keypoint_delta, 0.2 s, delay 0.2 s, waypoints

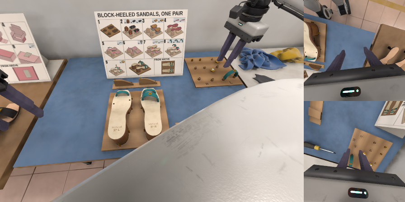R 321 326 446, 0 100 -1, -28 1 96, 36. L -374 304 152, 0 100 0, -89 0 -46, 76. Head -31 55. Camera 462, 0 82 58, 100 0 0

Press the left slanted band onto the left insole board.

R582514519502501501502501501 L501500500499500499499500499 E501500
